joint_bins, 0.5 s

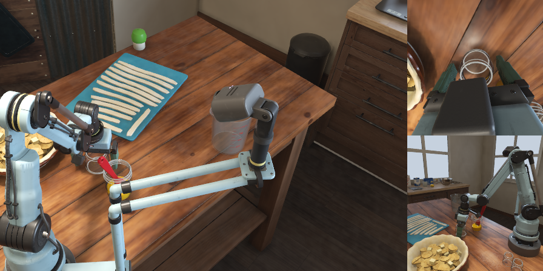R joints 18 21 146 2 83 -11, 341 -104 23, 13 -1 -99, -12 -99 0, 94. Camera -540 -240 1013, 69 -13 -71, -11 -99 7

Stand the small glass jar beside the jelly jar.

128 128 129 128 128 128 146
